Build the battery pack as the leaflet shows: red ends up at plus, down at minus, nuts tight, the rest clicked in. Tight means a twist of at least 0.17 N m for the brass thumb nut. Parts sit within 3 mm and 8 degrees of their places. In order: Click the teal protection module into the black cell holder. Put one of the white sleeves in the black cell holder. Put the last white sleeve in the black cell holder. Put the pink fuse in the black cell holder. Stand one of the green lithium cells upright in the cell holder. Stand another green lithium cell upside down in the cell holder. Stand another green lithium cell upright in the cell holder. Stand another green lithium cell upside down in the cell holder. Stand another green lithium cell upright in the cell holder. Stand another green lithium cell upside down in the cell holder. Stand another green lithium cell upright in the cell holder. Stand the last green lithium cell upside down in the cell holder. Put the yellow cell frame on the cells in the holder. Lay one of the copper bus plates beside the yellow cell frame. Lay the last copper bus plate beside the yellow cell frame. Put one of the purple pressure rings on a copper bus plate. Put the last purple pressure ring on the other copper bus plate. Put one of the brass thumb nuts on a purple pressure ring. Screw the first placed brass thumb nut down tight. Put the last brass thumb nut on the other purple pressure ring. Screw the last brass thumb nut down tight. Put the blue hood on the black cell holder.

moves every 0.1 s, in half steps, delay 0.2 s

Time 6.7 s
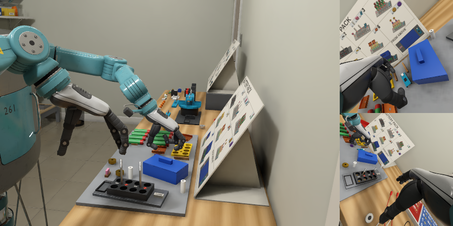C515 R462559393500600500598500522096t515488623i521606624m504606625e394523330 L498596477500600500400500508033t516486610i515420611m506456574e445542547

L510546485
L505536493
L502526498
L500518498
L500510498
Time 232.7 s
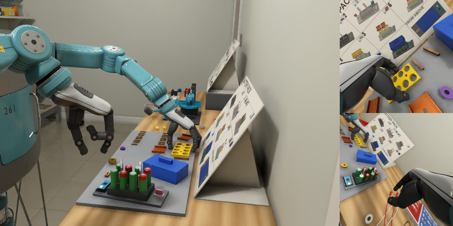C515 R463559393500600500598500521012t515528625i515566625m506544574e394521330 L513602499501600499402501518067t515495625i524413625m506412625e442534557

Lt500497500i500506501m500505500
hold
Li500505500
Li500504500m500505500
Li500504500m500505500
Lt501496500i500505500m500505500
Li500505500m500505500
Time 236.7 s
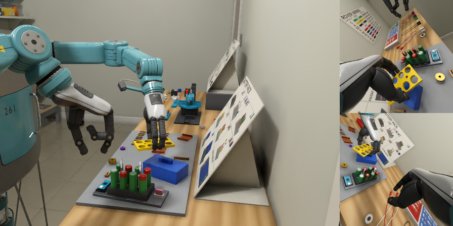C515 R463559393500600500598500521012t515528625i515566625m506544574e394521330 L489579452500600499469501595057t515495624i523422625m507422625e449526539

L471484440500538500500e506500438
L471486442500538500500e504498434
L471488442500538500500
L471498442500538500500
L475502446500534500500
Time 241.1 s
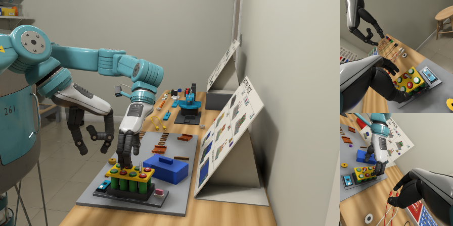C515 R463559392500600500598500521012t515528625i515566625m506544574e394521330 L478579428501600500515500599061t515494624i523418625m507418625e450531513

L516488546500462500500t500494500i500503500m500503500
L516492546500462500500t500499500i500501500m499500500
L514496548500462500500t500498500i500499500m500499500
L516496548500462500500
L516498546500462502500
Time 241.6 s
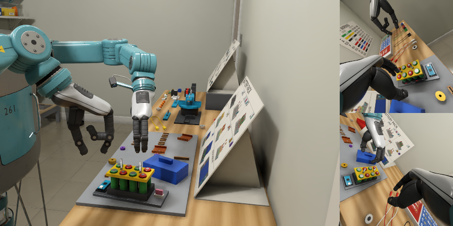C515 R463559393500600500598500521012t515528625i515566625m506544574e394521330 L482574440501600500480500598054t515488624i523420625m506419625e451524529

L516498546500462502500
L516500546500462500500e490474535
L518502547502462500500
L516502546502462500500
L516504546500462500500
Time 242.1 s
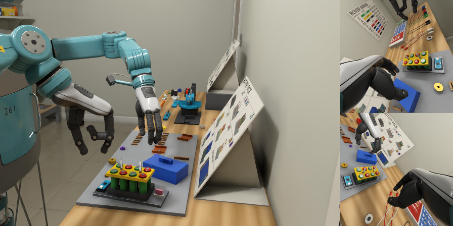C515 R463559393500600500598500521012t515528625i515566625m506544574e394521330 L486574453500600500448501586055t515488624i523418625m507418625e449518540

L518504549500462500500
L516504548500462500500
L514504546500462500500
L516506546500460500500
L518506547502460500500e495494511
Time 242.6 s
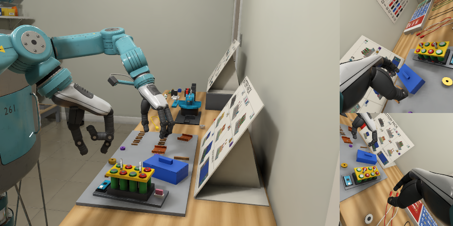C515 R463559393500600500598500521012t515528625i515566625m506544574e394521330 L491575465500600500422500563055t515488624i523418625m507418625e446515548

L516506546502462500500e495494511
L516506546500462500500e495496511
L516508546500462500500
L516508546500462500500
L514510546502462500500
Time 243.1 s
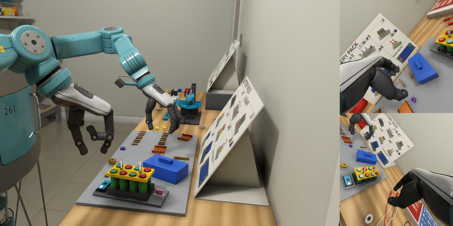C515 R463559393500600500598500521012t515528625i515566625m506544574e394521330 L495577476500600500406500535055t515488624i523418625m507418625e444515552

L516510546502462500500
L516508546500462500500
L516510548500462500500
L516510548502462500500e500500500
L516510546502462500500e500500500
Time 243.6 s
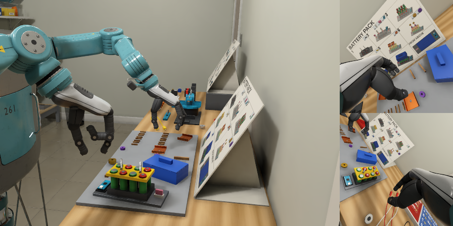C515 R463559393500600500598500521012t515528625i515566625m506544574e394521330 L499579490500600500400500498055t515488624i523418625m507418625e443516554

L517510544500462498500e500500500
L516512546500462500500
L516512546500462500500
L516512546502462500500
L516512546502462500500
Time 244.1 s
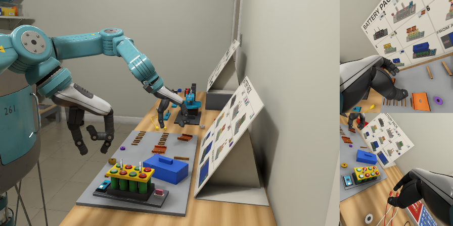C515 R463559393500600500598500521012t515528625i515566625m506544574e394521330 L503582502500600500407500464055t515488624i523418625m507418625e443517555

L516512546500462500500
L516514546500462500500
L516514548502462500500
L516514546502462498500
L516516546500462498500e505508489
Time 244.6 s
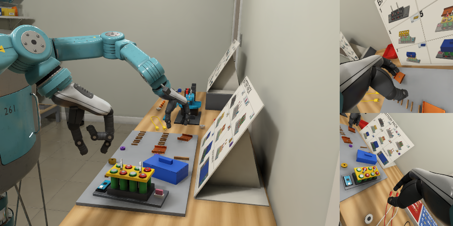C515 R463559393500600500598500521012t515528625i515566625m506544574e394521330 L508585514500600500425500434055t515488624i523418625m507418625e444520554

L516518546500462500500e506508487
L516522546500464500500
L515526542500466500500
L509518527500478500500
L503506508
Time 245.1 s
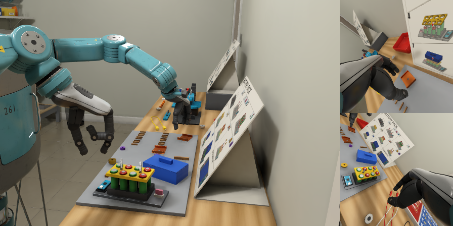C515 R463559393500600500598500521012t515528625i515566625m506544574e394521330 L512589525500600500448500414055t515488624i523418625m507418625e445523551

hold
hold
hold
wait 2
L512522502
L522544501
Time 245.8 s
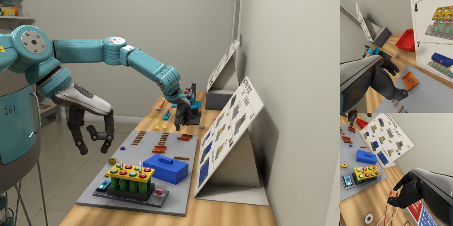C515 R463559393500600500598500521012t515528625i515566625m506544574e394521330 L513592529500600500457500410055t515488624i523418625m507418625e446525550

L520548501
L512536500502500498500
L504524501
L500518500
L500510500
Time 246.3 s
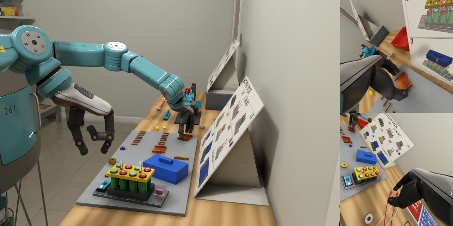C515 R463559393500600500598500521012t515528625i515566625m506544574e394521330 L516600529500600500457500410055t515488624i523418625m507418625e447530545

hold
hold
Lt500495500i500505500m500505500
hold
Li500505500m500505500
Lt500495500i500505500m500505500
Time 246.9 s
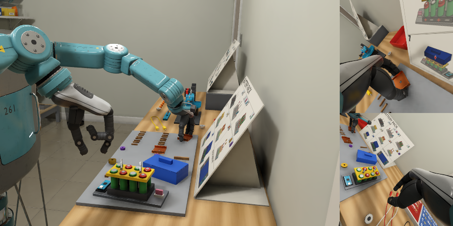C515 R463559393500600500598500521012t515528625i515566625m506544574e394521330 L516602529500600501457501410053t515488624i523419625m507419625e447532545

Lm500505500
Li500504500m500502500
Lt500496500i501500500
Lt501492499i500501500m500502499
L500496502
L500484502t500491499i499503500m500503499
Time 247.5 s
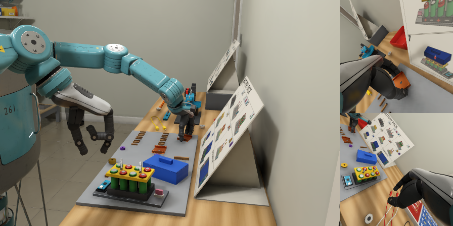C515 R463559393500600500598500521012t515528625i515566625m506544574e394521330 L516602529500600500457500410046t515486625i524425625m507425625e447532545

L497472490500508500500t500493499i500504499m500504499
L489466472500520500500e496470516
L483468460500532500500e493468521
L479476455500538500500e491474523
L479482455500538500500e492480519
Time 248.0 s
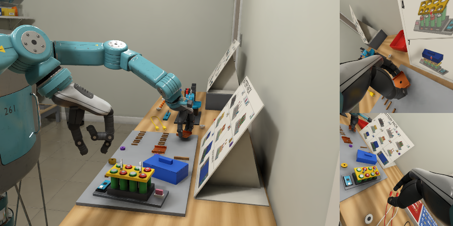C515 R463559393500600500598500521012t515528625i515566625m506544574e394521330 L515597525500600501449501414044t515485624i524426625m507425625e447528547

L479482455500538502500
L480484453500538502500
L480484453498540500500
L478486453498540500500
L480486453500538500500
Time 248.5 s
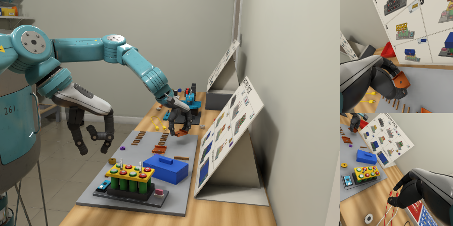C515 R463559393500600500598500521012t515528625i515566625m506544574e394521330 L510592513500600501422501437044t515485624i524426625m507425625e445523551

L480486453500538502500
L479486455500538502500e498486504
L479488455500538500500e495484507
L477488455500540500500e498488504
L480486453500540500500e498490504
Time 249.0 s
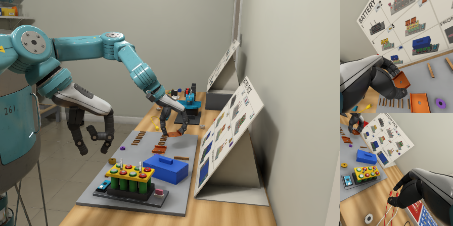C515 R463559393500600500598500521012t515528625i515566625m506544574e394521330 L504588501500600501405501468044t515485624i524426625m507425625e444520554

L480488453500538502500e498494504
L480488453498538502500e498490502
L478488453498538500500
L479488455500538500500
L479490455500540500500
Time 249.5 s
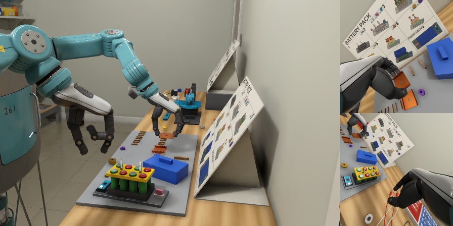C515 R463559393500600500598500521012t515528625i515566625m506544574e394521330 L499585489500600500400500503044t515485624i524426625m507425625e443518554

L479490455500540502500
L480488453500538502500
L480488453500538500500
L480490453500538500500
L477490455500538500500e503490488
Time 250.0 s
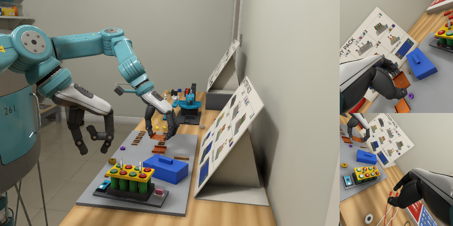C515 R463559393500600500598500521012t515528625i515566625m506544574e394521330 L493582477500600501407500537044t515485624i524426625m507425625e444516553

L479490455498538500500e504488486
L480490453500540500500e506494483
L480490453500540502500e506496481
R500500500 L480490453500538502500
L479488455500538500500
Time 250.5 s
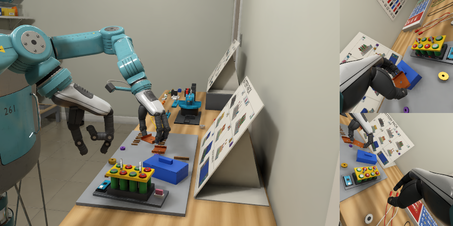C515 R463559393500600500598500521012t515528625i515566625m506544574e394521330 L487580465501600501426500568044t515485624i524426625m507425625e445515549

L477490455500540500500
L480490453500540500500
L480492453498538500500
L480492453498538500500t501493499i499503500
L479492455500538500500
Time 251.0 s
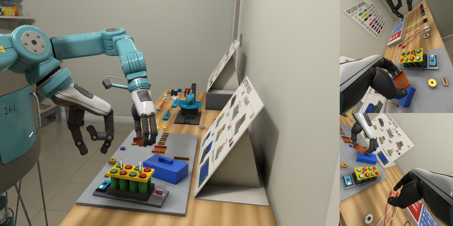C515 R463559393500600500598500521012t515528625i515566625m506544574e394521330 L483577454500600501451499587044t515485624i524426625m507425625e448515542

L479494455500540500500
L479494455500540500500
L478494453500538502500
L480494453500538500500
L480494453500540500500
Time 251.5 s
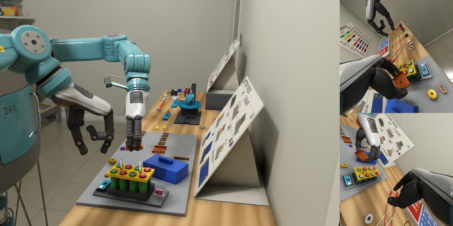C515 R463559393500600500598500521012t515528625i515566625m506544574e394521330 L477575442501600500484500599044t516485624i524425625m507425625e450521533

L479498455500538500500
L479504455500538500500e500512439
L484508466500530500500
L492504483
L499500496
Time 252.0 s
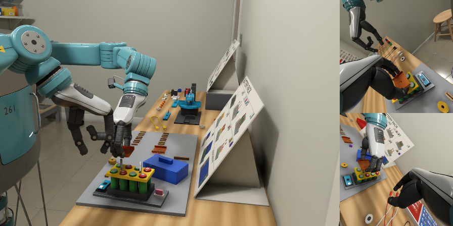C515 R463559393500600500598500521012t515528625i515566625m506544574e394521330 L471575429500600500522500597044t516484624i524425625m507425625e451526518

hold
hold
hold
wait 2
L500506500496502498500
L498512498492504497500
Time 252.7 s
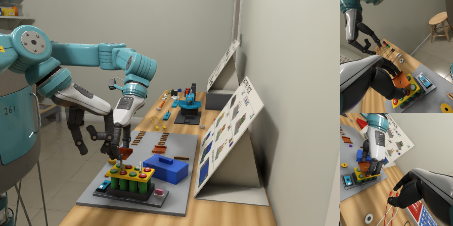C515 R463559393500600500598500521012t515528625i515566625m506544574e394521330 L471575427500600500525500597044t516484624i524425625m507425625e451526515

L498518500
L500520500
L500512500
L500504500
hold
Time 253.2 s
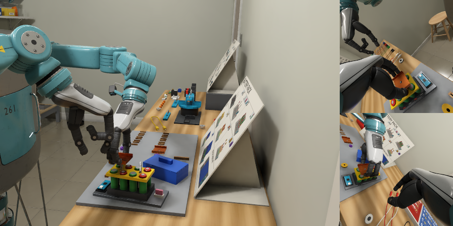C515 R463559393500600500598500521012t515528625i515566625m506544574e394521330 L471579427501600497527503596044t516484624i524425625m507425625e451529516

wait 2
L500514500
L500524500
L500526500
L500518500
hold
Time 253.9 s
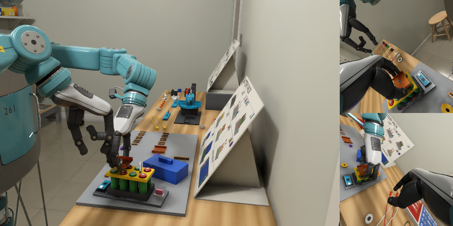C515 R463559393500600500598500521012t515528625i515566625m506544574e394521330 L471582427501600497527503596044t516484624i524425625m507425625e451531516

hold
hold
Lt499493500
hold
L500502500
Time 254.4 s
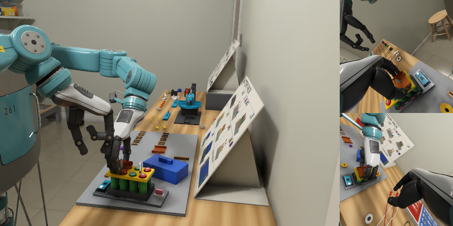C515 R463559393500600500598500521012t515528625i515566625m506544574e394521330 L471584427501600497527503596044t516484624i524425625m507425625e451532516

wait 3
L500500500t500497500i500502500m500502500
Lt500501500i500501500m500501500
L500498500i500499500m500499500
Lt500501500i500498500m500498500
Lt500502500i500497500m500497500
L500494500t500503500i500497500m500497500
L500474500t500503500i500495500m500495500
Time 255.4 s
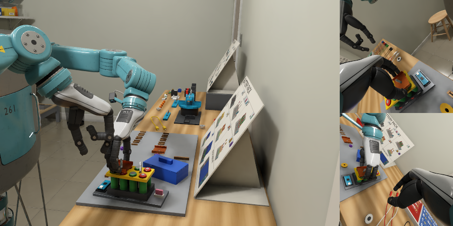C515 R463559393500600500598500521012t515528625i515566625m506544574e394521330 L470584427501600497527503596047t515486625i524424625m507424625e451532516

L503456506t500501500
L513458538e504474531
L527474572500498500500e502482561
L534494595502496502500e499496574
L538506602502494502500e494506576
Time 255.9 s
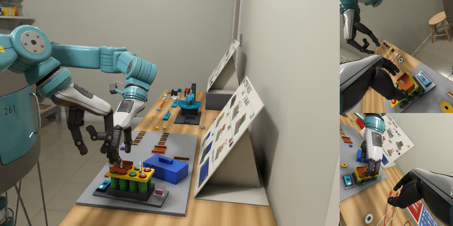C515 R463559392500600500598500521012t515528625i515566625m506544574e394521330 L472577430502600497527503596055t515489625i524419625m507418625e451529519

L537514604e491510573
L537518604502496500500
L535520603502494500500
L536522601
L538524602502496500500e484510550
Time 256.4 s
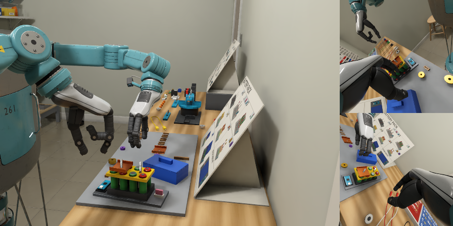C515 R463559393500600500598500521012t515528625i515566625m506544574e394521330 L481578456501600498523502597055t515489625i524418625m507418625e449530538

L538526602504496501500e482508544
L538528602504494501500e483510540
L536532597e484514532
L533538591502496502500e487516525
L528540578502496500500
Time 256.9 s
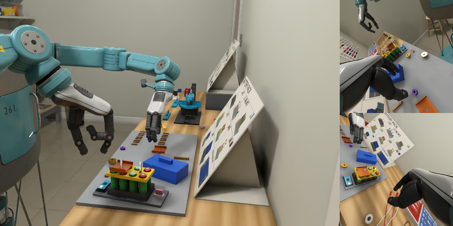C515 R463559393500600500598500521012t515528625i515566625m506544574e394521330 L491584483501600499519500598055t515489625i524418625m507418625e444533552

L516528546
L506510517
hold
hold
hold
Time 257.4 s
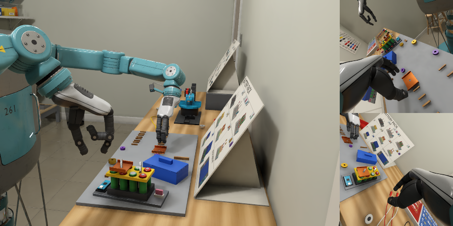C515 R463559393500600500598500521012t515528625i515566625m506544574e394521330 L496592499500600500516500599055t515489625i524418625m507418625e442537556

hold
hold
L488520497
L477540493500498502500
L477546493
L488534497
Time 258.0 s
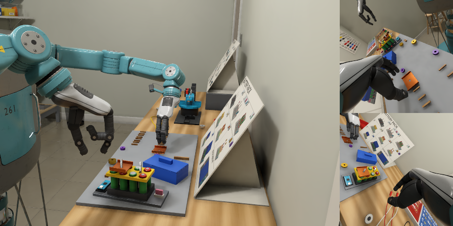C515 R463559393500600500598500521012t515528625i515566625m506544574e394521330 L496593498501600500516500599055t515489625i524418625m507418625e442537556

L496526499
L500518500
L500512500
L498508500t501499500
hold
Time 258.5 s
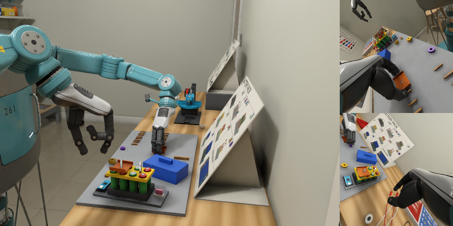C515 R463559393500600500598500521012t515528625i515566625m506544574e394521330 L493601497500600500515500599055t515489625i524418625m507418625e441541557

hold
hold
Lt501495500i500505500m500505500
hold
Lt500495500i500505500m500505500
Lt500495500i500505500m500505500
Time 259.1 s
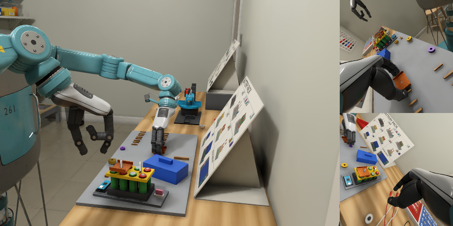C515 R463559393500600500598500521012t515528625i515566625m506544574e394521330 L492602497500600501515499599052t515488624i524421625m507421625e441541557

Li500505500m500505500
Li500505500m500505500
Lt501495500i500505500m500506500
Lt501497500i500501500m500501500
Lt501493500i500502500m499502499
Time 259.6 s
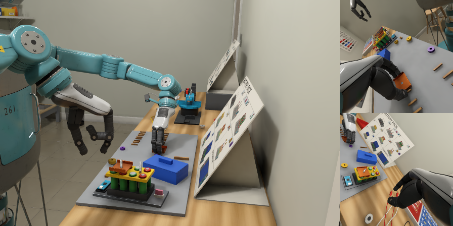C515 R463559393500600500598500521012t515528625i515566625m506544574e394521330 L492602497500600501515499599045t514488624i524428626m507428626e441541557

Lt501492499i500502499
L500500500t501491499i500503499m500504499
L500488500
L498470484
L495454457498502500500t501492500i499504500m500504499e512474487
L491448428t500495500i500504500m500503499e520470472
L490450406500504500500t500496500m500503500e524474457
